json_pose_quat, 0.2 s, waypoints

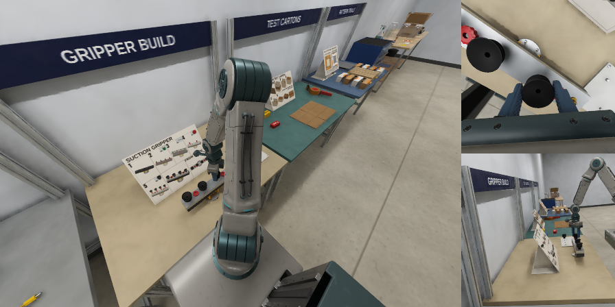R 385 -167 156, 0 0 -100, 64 -77 0, 46. Base. Camera -18 96 826, 51 -46 -73, -67 -74 0
{"arm": {"position": [0.385, -0.167, 0.156], "rotation": [0.001, -0.940, -0.341, 0.000], "gripper": 0.046}, "base": [0.000, 0.000, 0.000]}

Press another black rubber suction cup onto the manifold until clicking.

{"arm": {"position": [0.384, -0.168, 0.148], "rotation": [0.002, -0.940, -0.343, 0.002], "gripper": 0.036}}
